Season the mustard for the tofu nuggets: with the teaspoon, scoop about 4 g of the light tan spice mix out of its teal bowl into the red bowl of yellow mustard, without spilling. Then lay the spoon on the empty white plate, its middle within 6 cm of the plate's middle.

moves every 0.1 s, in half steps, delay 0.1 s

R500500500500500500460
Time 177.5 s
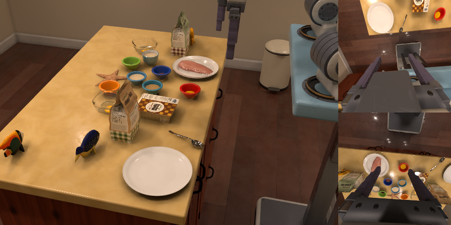C536 R545628559500600500477500403080e608528555 L538601456500600500523500597080e610525464

R493508486500502498460
R484522467498506494465
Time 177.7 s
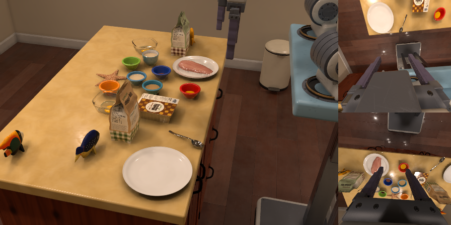C536 R545628559500600500477500403050e608528555 L538601456500600500523500597080e610525464

R471540437497512488500
R457558408495518484500
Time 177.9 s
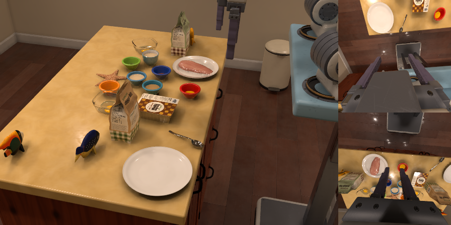C536 R544630556502600499475500403030e606528554 L538601456500600500523500597080e610525464

R450570388493520480500
R448576378493522480500
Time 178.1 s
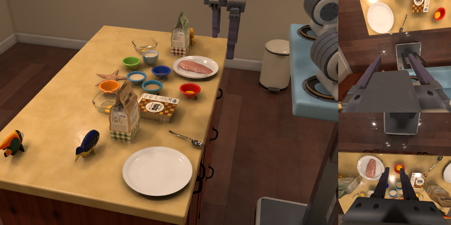C536 R540635549507600498470500405030e599530553 L538601456500600500523500597080e610525464

R446578375491522480500
R446580375491524480500
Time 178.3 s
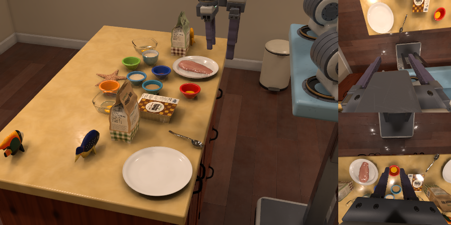C536 R536642539513599496464501407030e590535549 L538601456500600500523500597080e610525464

R444582375489524481500
R444582377487524481500
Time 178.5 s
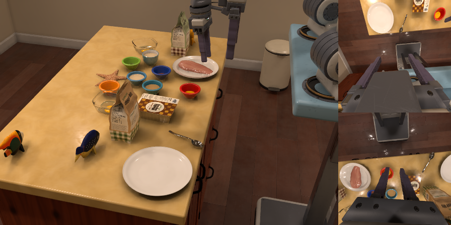C536 R531648528518598492458501409030e580541545 L538601456500600500523500597080e610525464

R444582375487524481500
R442582375487524481500
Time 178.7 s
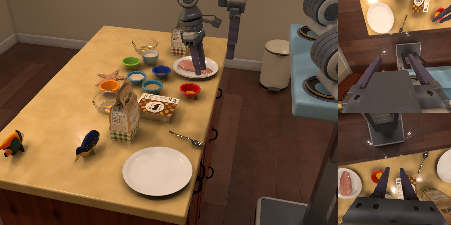C536 R526655518523596488452501412030e572549541 L538601456500600500523500597080e610525464

R440580373487524483500
R438578373485524483500
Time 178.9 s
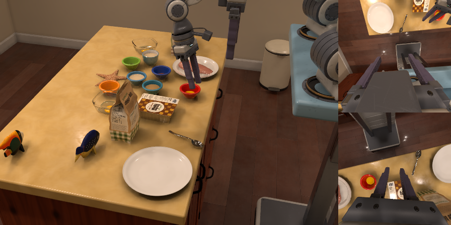C536 R521662507528594483446501416030e565559536 L538601456500600500523500597080e610525464

R442584383485522485500
R451592396485518487500
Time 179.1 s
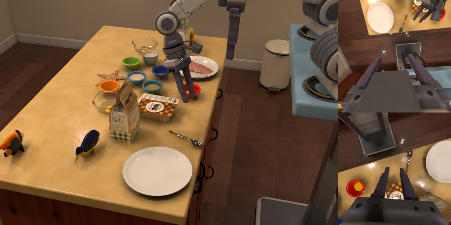C536 R516668497531592478441501420030e558570531 L538601456500600500523500597080e610525464

R466594426490514491500
R482590459
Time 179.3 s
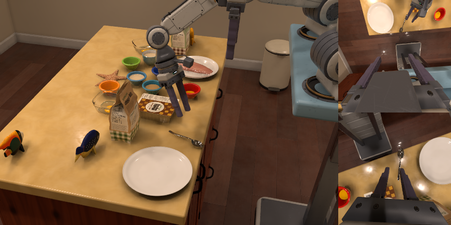C536 R512676488534590473437501423030e554583528 L538601456500600500523500597080e610525464

R491568484
R496540496
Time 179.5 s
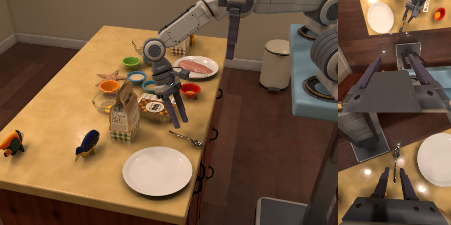C536 R511683485535589471435501424030e552594526 L538601456500600500523500597080e610525464

hold
hold
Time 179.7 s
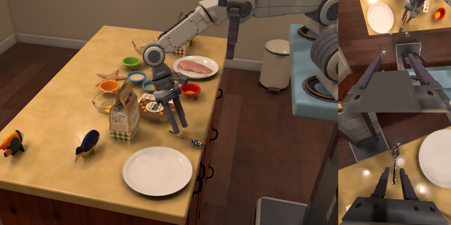C536 R511687485535589470435500424030e551598526 L538601456500600500523500597080e610525464

hold
hold
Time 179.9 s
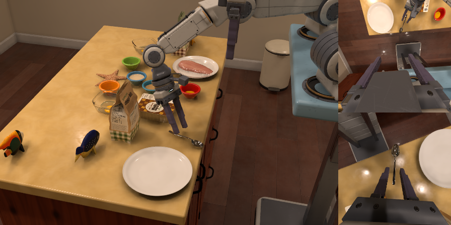C536 R511687485535589470435500424030e551598526 L538601456500600500523500597080e610525464

R500500500500500500494
R500504500
R500508500500498500500
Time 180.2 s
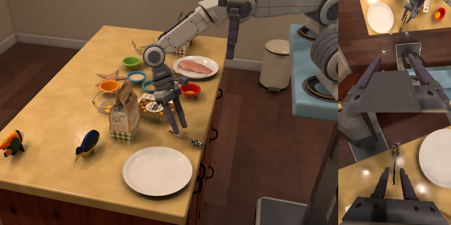C536 R511687485534589470435500424025e551598526 L538601456500600500523500597080e610525464

R502510500
R502512498500496500500
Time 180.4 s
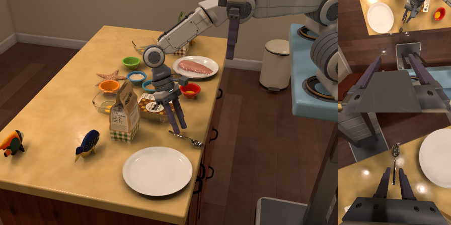C536 R511687485535589470435500424024e551599526 L538601456500600500523500597080e610525464

R502512498
R502512498500496500500
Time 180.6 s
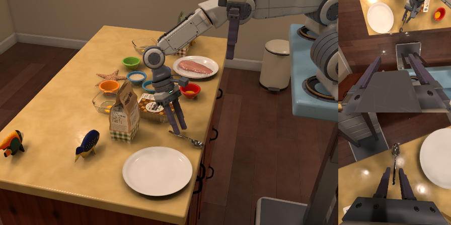C536 R511688485535589471436500424024e551599526 L538601456500600500523500597080e610525464

R502512498
R502512500
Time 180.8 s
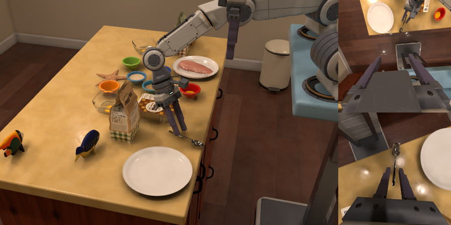C536 R511689485535589471436500423024e551601525 L538601456500600500523500597080e610525464

R500512500
R500512500
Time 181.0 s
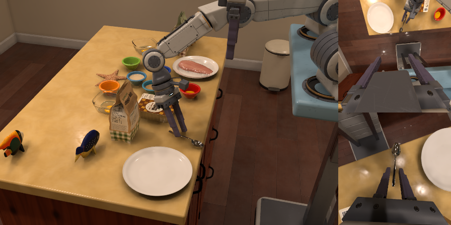C536 R511690485535589471437500422024e551602525 L538601456500600500523500597080e610525464

R500514500
R500516500
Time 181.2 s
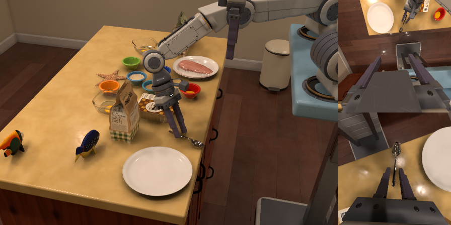C536 R511691485535589471437500422024e551603525 L538601456500600500523500597080e610525464

R500514500
R500512502
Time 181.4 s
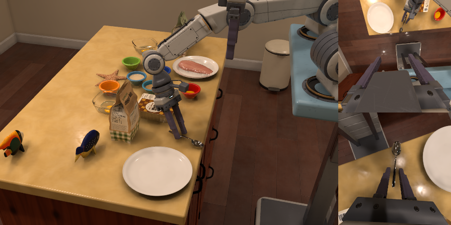C536 R511693485535589471437500422024e551604525 L538601456500600500523500597080e610525464

R500500500
hold
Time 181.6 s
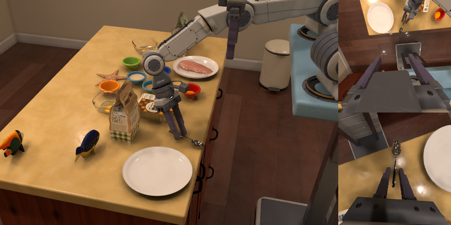C536 R511693485535589471437500422024e551604525 L538601456500600500523500597080e610525464

hold
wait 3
R500500502500500500476
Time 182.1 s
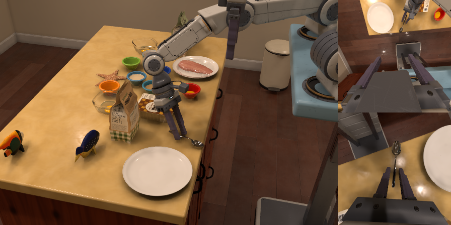C536 R511693485535589471437500422024e551604525 L538601456500600500523500597080e610525464

hold
hold
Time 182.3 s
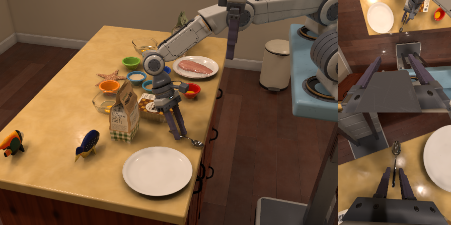C536 R511693485535589471437500422022e551604525 L538601456500600500523500597080e610525464

hold
hold
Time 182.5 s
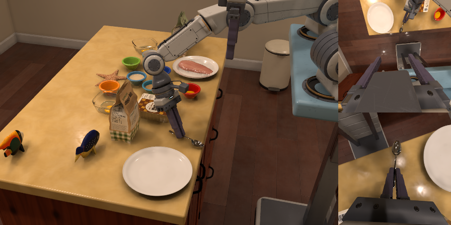C536 R511693485535589471437500422006e551604525 L538601456500600500523500597080e610525464

hold
R500478500502500502500
R500454500504502506500
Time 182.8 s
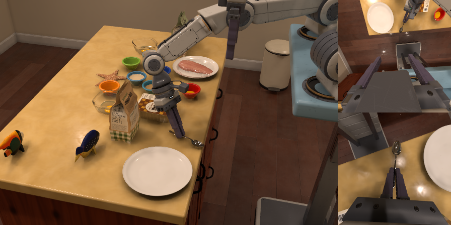C536 R511693485535589471437500422006e551604525 L538601456500600500523500597080e610525464

R496424506506504510500
R493410520511506511500
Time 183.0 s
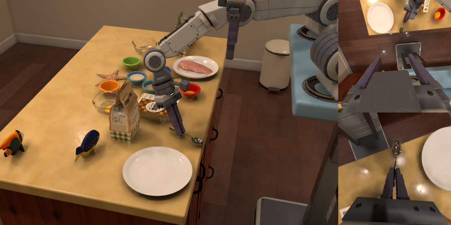C536 R511689485533590472436500423006e551600525 L538601456500600500523500597080e610525464

R484420551513516515500
R476442579517524517500
